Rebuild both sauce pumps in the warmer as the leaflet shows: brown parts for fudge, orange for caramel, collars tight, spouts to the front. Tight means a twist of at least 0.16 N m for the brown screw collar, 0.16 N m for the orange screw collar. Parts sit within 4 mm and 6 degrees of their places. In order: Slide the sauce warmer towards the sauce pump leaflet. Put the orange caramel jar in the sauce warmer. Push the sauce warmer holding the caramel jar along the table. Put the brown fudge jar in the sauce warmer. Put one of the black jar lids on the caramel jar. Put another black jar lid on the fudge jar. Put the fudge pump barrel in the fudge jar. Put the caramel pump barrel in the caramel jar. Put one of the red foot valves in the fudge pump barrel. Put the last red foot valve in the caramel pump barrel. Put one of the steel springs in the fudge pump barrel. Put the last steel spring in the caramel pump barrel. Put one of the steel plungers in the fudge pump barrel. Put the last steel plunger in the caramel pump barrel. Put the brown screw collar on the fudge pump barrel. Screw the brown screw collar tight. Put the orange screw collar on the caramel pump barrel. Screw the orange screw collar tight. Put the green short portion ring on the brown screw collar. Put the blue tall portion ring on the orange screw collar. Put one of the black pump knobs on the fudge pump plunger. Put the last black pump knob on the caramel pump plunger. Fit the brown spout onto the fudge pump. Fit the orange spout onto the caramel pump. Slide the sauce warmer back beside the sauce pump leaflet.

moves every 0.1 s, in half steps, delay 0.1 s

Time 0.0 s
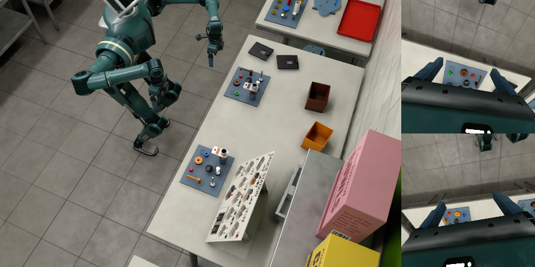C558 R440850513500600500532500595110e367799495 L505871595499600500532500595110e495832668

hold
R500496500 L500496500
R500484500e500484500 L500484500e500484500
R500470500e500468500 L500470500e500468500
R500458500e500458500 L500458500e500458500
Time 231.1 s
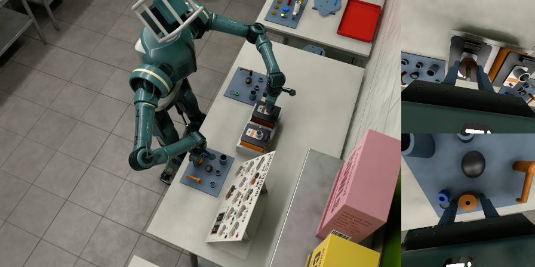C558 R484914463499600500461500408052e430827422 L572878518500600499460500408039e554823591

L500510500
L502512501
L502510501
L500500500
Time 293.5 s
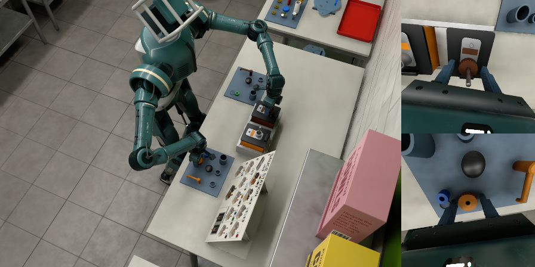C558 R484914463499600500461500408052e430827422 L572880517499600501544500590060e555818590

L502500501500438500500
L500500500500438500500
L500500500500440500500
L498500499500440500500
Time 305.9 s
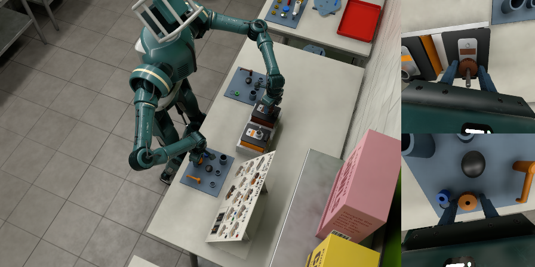C558 R484914463499600500461500408052e429827422 L572880517500600500569500573045e555818590

L500500500500500500497
L500500500500500500497
L500500500500500500497
L500500500500500500497
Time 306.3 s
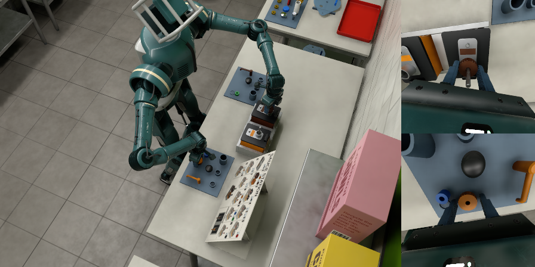C558 R484914463499600500461500408052e430827422 L572880517500600500569500573039e555818590

L500500500500500500497
hold
L500500500500500500497
L500500500500500500497
L500500500500500500497
L500500500500500500497
L500500500500500500497
L500500500500500500497
L500500500500500500497
L500500500500500500497
L500500500500500500497
L500500500500500500497
L500500500500500500497
L500500500500500500497
L500500500500500500497
L500500500500500500497
L500500500500500500497
L500500500500500500497
L500500500500500500497
L500500500500500500497
L500500500500500500520
hold
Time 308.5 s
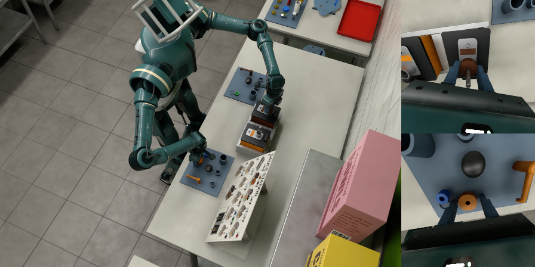C558 R484914463499600500461500408052e430827422 L572880517500600500569500573044e555818590

hold
hold
hold
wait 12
L500500500500486500500
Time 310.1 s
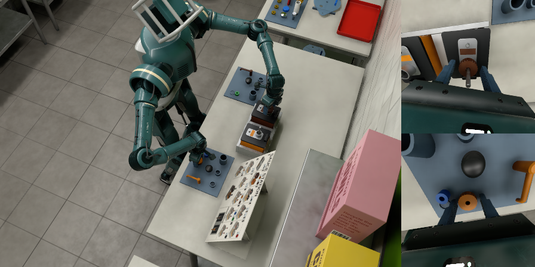C558 R484914463499600500461500408052e430827422 L572880517500600500569500573058e555818590

L500500500500462500500
L500500500500444500500
L500500500500440500500
L500500500500440500500
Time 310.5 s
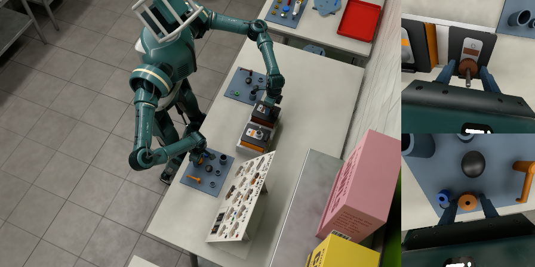C558 R484914463499600500461500408052e430827422 L572880517499600500538500592058e555818590

L500500500500440500500
L500500500500440500500
L500500500500440500500
L500502500500440500500
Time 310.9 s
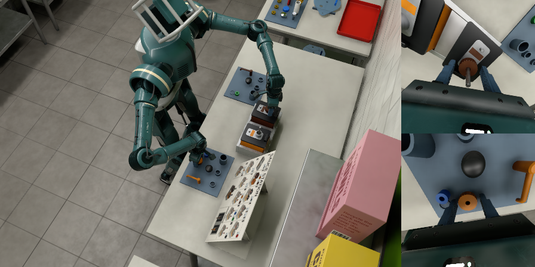C558 R484914463499600500461500408052e429827422 L572880518499600500493500600058e555819590

L498502499500440500500
L498500499500440500500
L500498500500438500500
L500500500501440498500
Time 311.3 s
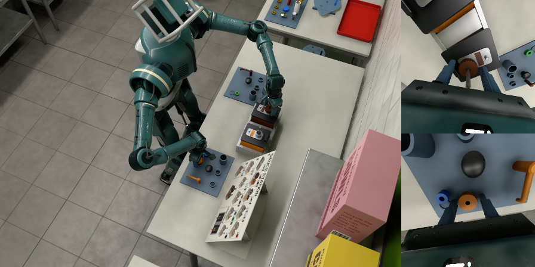C558 R484914463499600500461500408052e430827422 L572880517499600500449500586058e555819590

L500500500501440498500
L500500500500440500500
L500500500500438500500
L500500500500438500500
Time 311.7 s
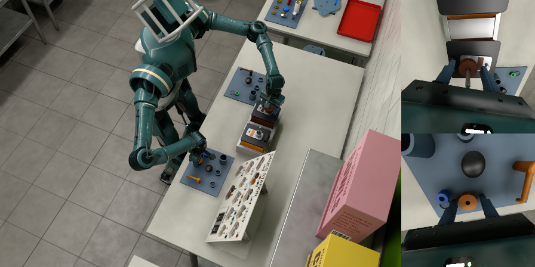C558 R484914463499600500461500408052e429827422 L572880518500600500416500554058e555820590

L500500500500440500500
L500500500500440500500
L500500500500440500500
L500500500500440500500
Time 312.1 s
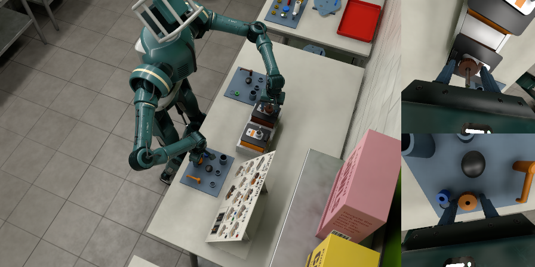C558 R484914463499600500461500408052e429827422 L572880518500600500400500510058e554821590

L499500502500440500500
L499500502501440498500
L500500500501440498500
L500500500500440500500
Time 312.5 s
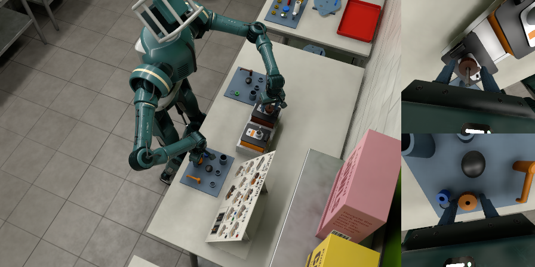C558 R484914463499600500461500408052e429827422 L572880518500600501406501465058e554822590

L500500500500438500500
L500500500500438500500
L500500500500454500500
L502500501500478500500
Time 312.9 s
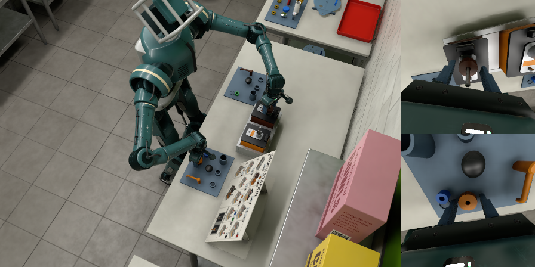C558 R484914463499600500461500408052e430827422 L572880518500600500430500429058e554823590

hold
hold
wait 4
L500500500500500500497
L500500500500500500497
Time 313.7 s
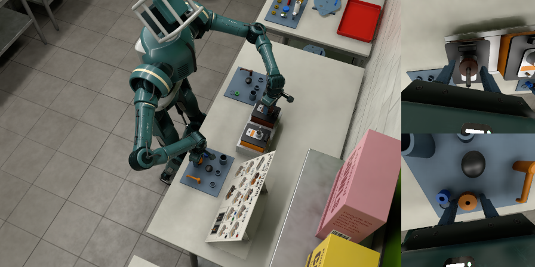C558 R484914463499600500461500408052e430827422 L572880518500600500431500427057e554823590

L500500500500500500497
L500500500500500500497
hold
L500500500500500500497
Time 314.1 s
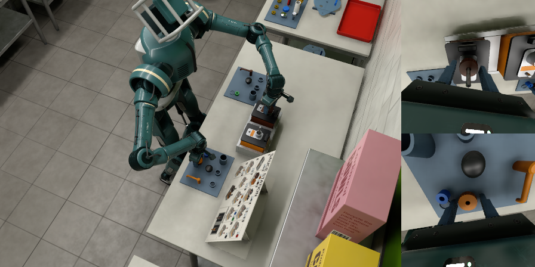C558 R484914463499600500461500408052e429827422 L572880518500600500431500427052e554823590

hold
L500500500500500500497
hold
L500500500500500500497
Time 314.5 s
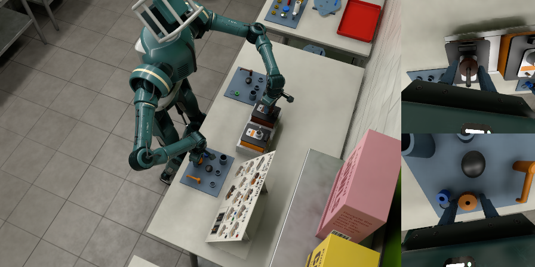C558 R484914463499600500461500408052e430827422 L572880518500600500431500427046e554823590

hold
L500500500500500500497
hold
L500500500500500500497
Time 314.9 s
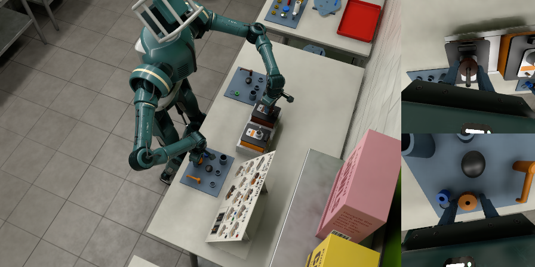C558 R484914463499600500461500408052e429827422 L572880518500600500431500427040e554823590

hold
L500500500500500500497
hold
L500500500500500500497
L500500500500502500497
L500500500500502500497
L500500500500500500497
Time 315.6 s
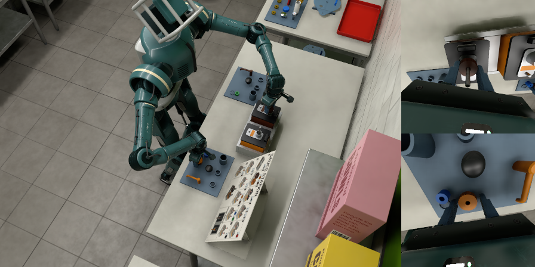C558 R484914463499600500461500408052e430827422 L572880518500600500431500427038e554823590

L500500500500500500497
L500500500500500500497
L500500500500500500497
L500500500500500500497
L500500500500500500497
L500500500500500500497
L500500500500500500497
L500500500500500500497
L500500500500500500497
L500500500500500500497
L500500500500500500497
L500500500500500500497
L500500500500500500497
L500500500500500500497
L500500500500500500497
L500500500500500500497
L500500500500500500497
L500500500500508500497
L500500500500520500497
L502500501500528500500
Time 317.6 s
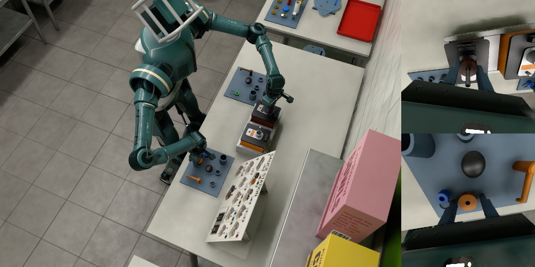C558 R484914463499600500461500408052e429827422 L572880518500600500427500432038e554823590

L502500501500526500497
L500500500500492500500
hold
hold
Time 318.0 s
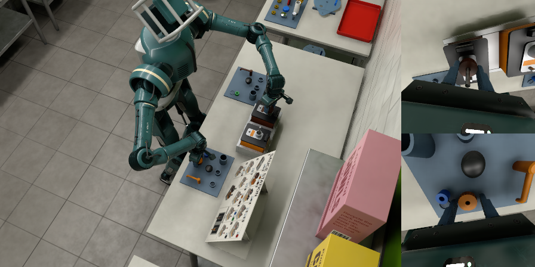C558 R484914463499600500461500408052e430827422 L572880518500600500425500433038e554822590

hold
hold
L500500500500500500520
hold
hold
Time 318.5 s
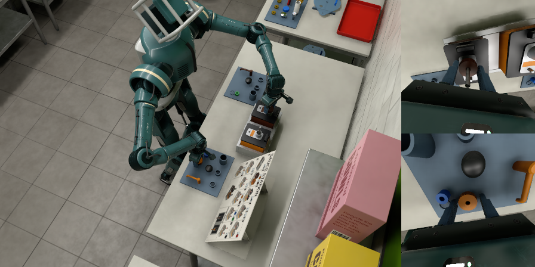C558 R484914463499600500461500408052e430827422 L572880518500600500425500433052e554822590

hold
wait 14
L500500500500498500500
hold
L500500500500498500500
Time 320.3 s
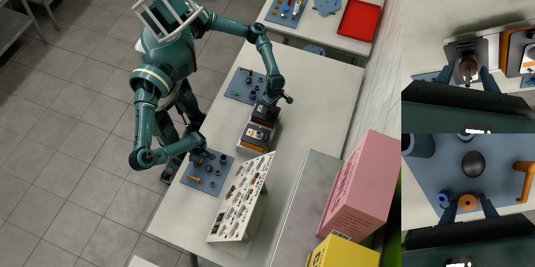C558 R484914463499600500461500408052e430827422 L572880518500600500426500433058e554822590

hold
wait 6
L500500500500500500497
L500500500500500500497
L500500500500500500497
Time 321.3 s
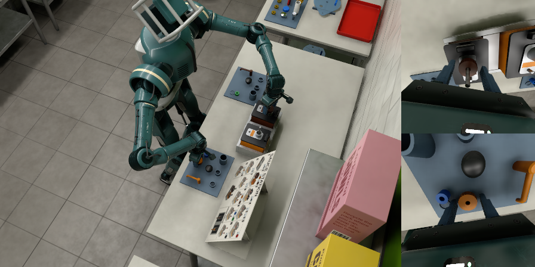C558 R484914463499600500461500408052e430827422 L572880518500600500426500432055e554823590

L500500500500500500497
L500500500500500500497
L500500500500500500497
L500500500500500500497
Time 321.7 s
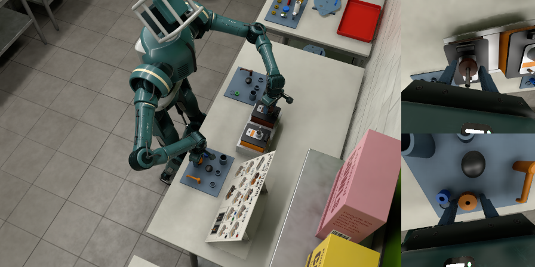C558 R484914463499600500461500408052e430827422 L572880518500600500426500432049e554823590

L500500500500500500497
L500500500500500500497
L500500500500500500497
L500500500500500500497
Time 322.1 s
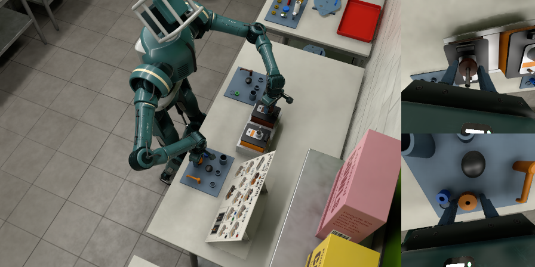C558 R484914463499600500461500408052e430827422 L572880518500600500426500432043e554823590

L500500500500500500497
L500500500500500500497
L500500500500500500497
L500500500500500500497
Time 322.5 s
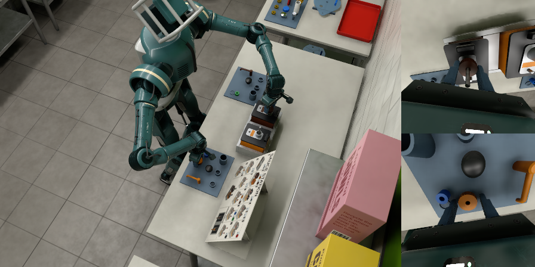C558 R484914463499600500461500408052e430827422 L572880518500600500426500432038e554823590

hold
L500500500500500500497
L500500500500500500497
L500500500500500500497
L500500500500500500497
L500500500500500500497
L500500500500500500497
L500500500500500500497
L500500500500500500497
L500500500500500500497
L500500500500500500497
L500500500500500500497
L500500500500500500497
L500500500500500500497
L500500500500500500497
L500500500500500500497
L500500500500500500497
L500500500500500500497
L500500500500500500497
L500500500500500500497
L500500500500500500497
L500500500500500500497
L500500500500500500497
L500500500500502500497
L500500500500510500497
L500500500500518500497
L500500500500522500497
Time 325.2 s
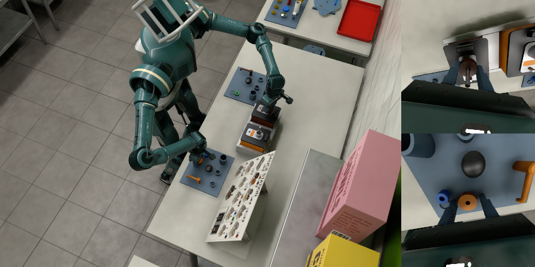C558 R484914463499600500461500408052e429827422 L572880518500600500422500438038e554822590

L500500500500522500500
L500500500500522500500
L500500500500494500500
hold
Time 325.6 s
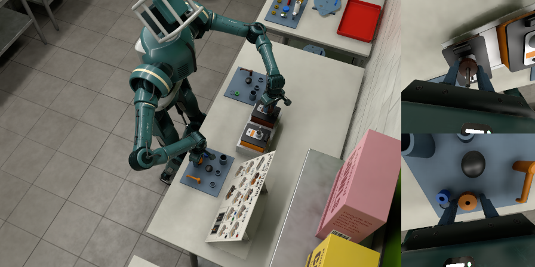C558 R484914463499600500461500408052e430827422 L572880518500600500417500444039e554822590

hold
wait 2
L500500500500500500520
hold
hold
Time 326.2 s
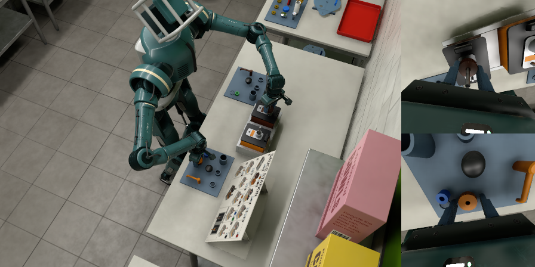C558 R484914463499600500461500408052e430827422 L572880518500600500419500442043e554822590

hold
hold
hold
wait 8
R500500500500500500496
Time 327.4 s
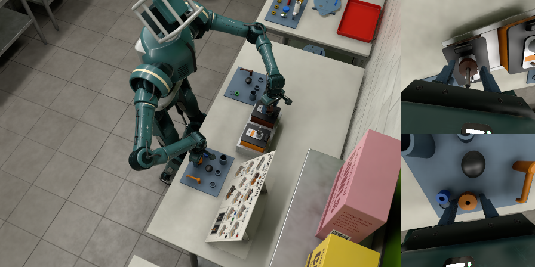C558 R484914463499600500461500408052e430827422 L572880518500600500419500442059e554822590

R499502502500500500460
R499502502500500500460
R499500502500500500460
R500500500
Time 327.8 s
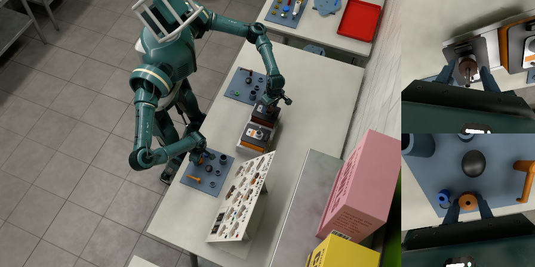C558 R483914463499600500461500408039e430827422 L572880518500600500419500442059e554822590

hold
hold
R501488498 L500488500
R501474498 L500472500
R500454500 L502448501
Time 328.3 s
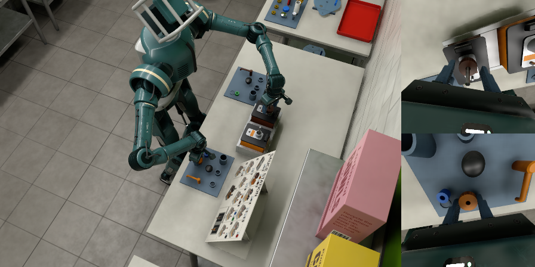C558 R484911463499600500461500408039e429826421 L572877518500600500419500442059e554821590

R500438500 L500430504500500500479
R508428502 L494428512500496500500
R518424505 L485438521500492500500
R525428508 L479462528500482500500
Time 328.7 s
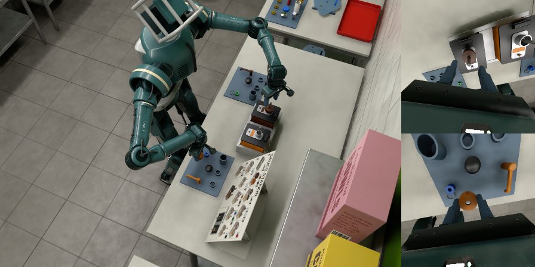C558 R485896463500600500461500408039e427821420 L570863520500600500420500439040e556814593

R531430509 L477482531500474500500
R535430511 L473496536500472500500
R535428511 L468504540499470502500
R535428511e539480498 L468508542499470502500
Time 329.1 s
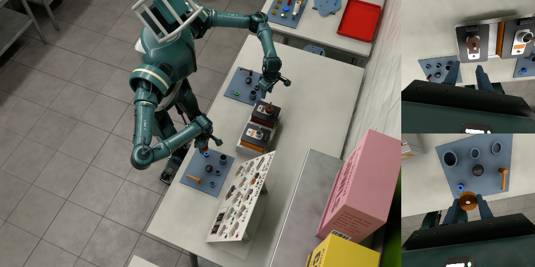C558 R493880465499600500461500408039e433818420 L564861528501600499435500424038e556815602

R538432513 L468508540502470501500
R547440513 L469512538502470501500
R556450513500502500500 L471518539500472500500
R565462517 L470528545500478500500
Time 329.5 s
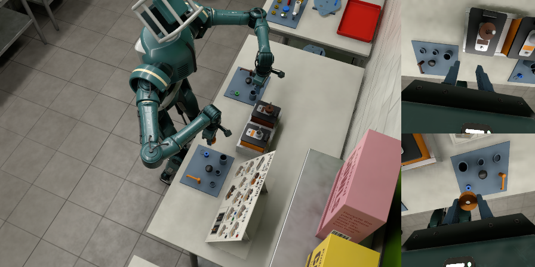C558 R503866468499600500461500408039e445815420 L557863537501600500454500411038e555817612

R572474521 L467540553499486502500
R576482523 L468552553
R579486522 L467560551
R577490521 L465562547
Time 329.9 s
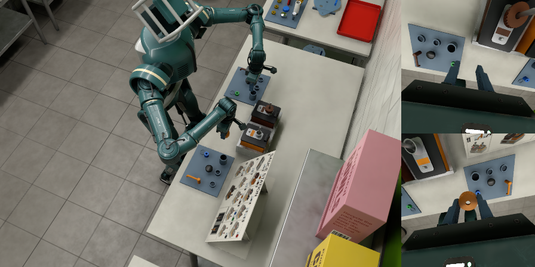C558 R519862473499600500460499408039e462815425 L550874548500600499460499409038e552822624

R575492520 L465564547
R575492520 L465564547
R574492522 L463566546
R575494520 L464564544
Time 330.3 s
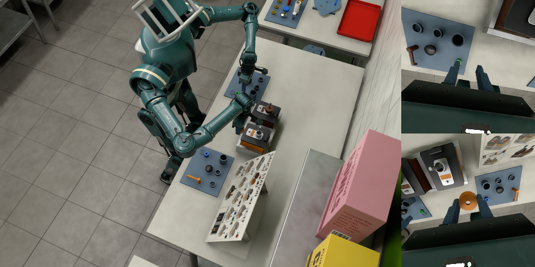C558 R536860478499600500460499408039e477814433 L542889559500600499459499409038e547828634

R576498518 L467564544
R571506518 L473568536
R564512519 L480570526e485518512
R549512514 L491556513
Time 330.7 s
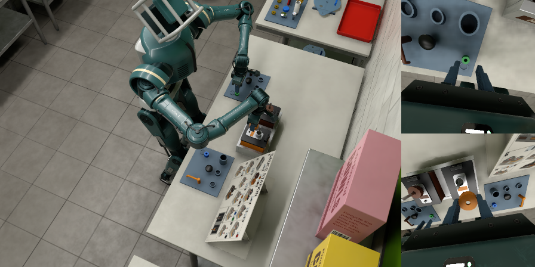C558 R552861482499600500460499408039e488814443 L536904566500600499459499409038e542832640

R532508507 L497536505
R514504503 L497518501
hold
hold
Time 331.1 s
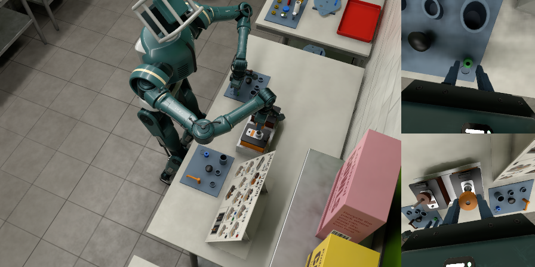C558 R556862483499600500460500408039e491814445 L536909567500600499459499409038e541834640

R500500500
hold
R502504501 L500504500
R502510501 L500508500
R501512498 L500510500
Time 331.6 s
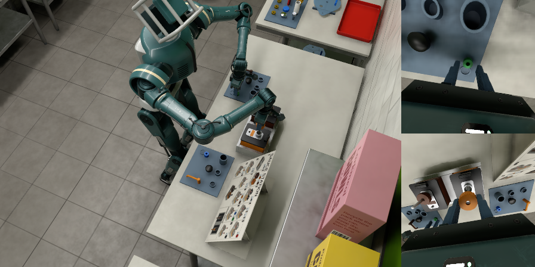C558 R556862483499600500460500408039e491814446 L536909567500600499459499409038e541834640

R501512498 L500510500
R500510500 L500510500
R497512501 L500510500
R500512500 L500510500
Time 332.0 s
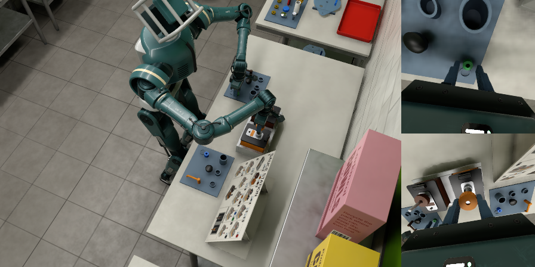C558 R556865483499600500460500408039e491816446 L536912567500600499459499409038e541835639

R501512498 L500510500
R502512501 L502510501
R502512501 L499510502
R502512501 L499508502
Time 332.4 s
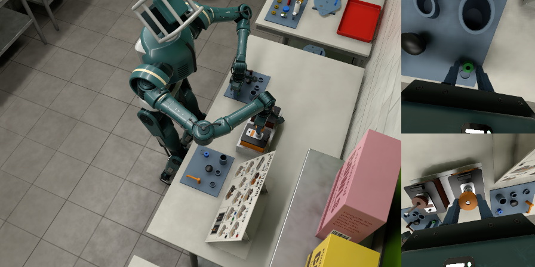C558 R556868483499600500460500408039e491817446 L536914567500600499459499409038e541836639

R500510500
R500510500
R500510500
R502512501
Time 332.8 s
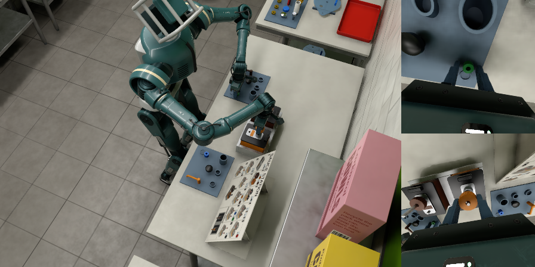C558 R556871483499600500460500408039e491818446 L536915567500600499459499409038e541836639

R502512501
R500512500
R498512499
R498510499
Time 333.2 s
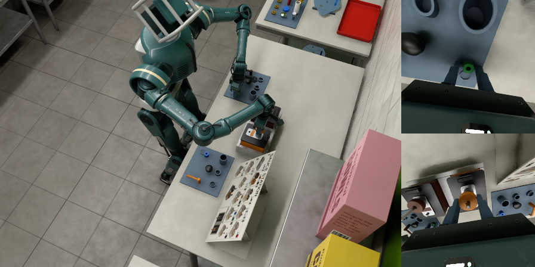C558 R556873483499600500460500408039e491819446 L536914567500600499459499409038e541836639

R500510500
R500510500
R500512500
R500512500
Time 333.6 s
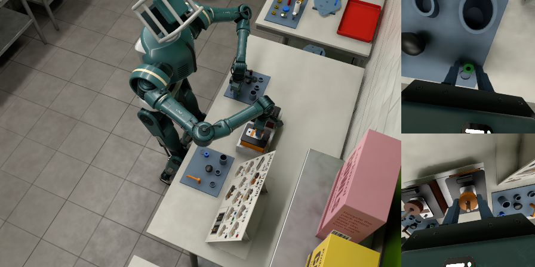C558 R556876483499600500460500408039e491820446 L536914567500600499459499409038e541836639

R500512500
R500510500
R500512500
R499512502
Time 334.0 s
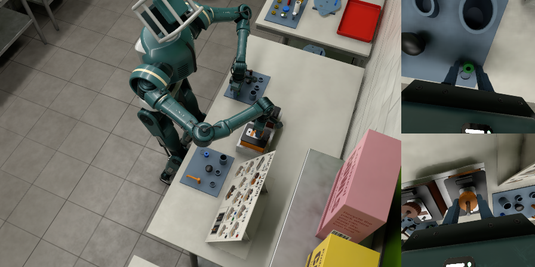C558 R556878483499600500460500408039e491822447 L536914567500600499459499409038e541836639

R499510502
R501510503
R500500500
hold
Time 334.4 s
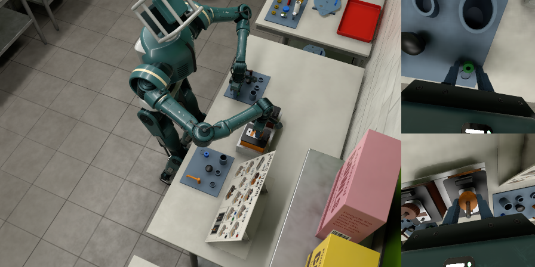C558 R556879483499600500460500408039e491822447 L536914567500600499459499409038e541836639

hold
hold
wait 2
R502500501500500500505
hold
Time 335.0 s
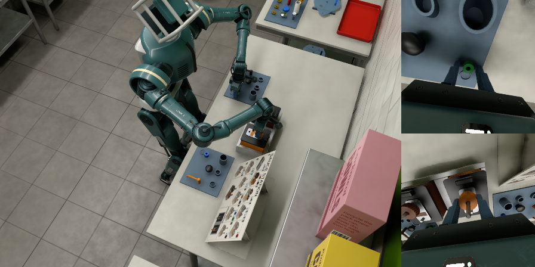C558 R556879483499600500460500408039e491822447 L536914567500600499459499409038e541836639

hold
R500500500
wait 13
R500500500500506500500
R500500500500518500500
R500500500500528500500
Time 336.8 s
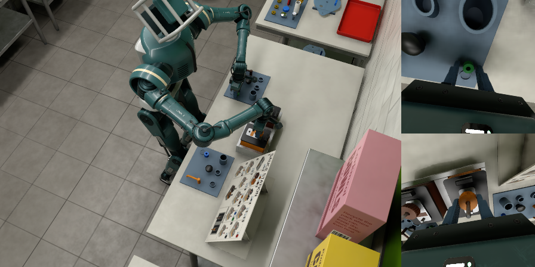C558 R556879483499600500457500410039e491822447 L536914567500600499459499409038e541836639

R500500500500532500500
R500500500500530500500
R500500500500530500500
R500500500500530500500
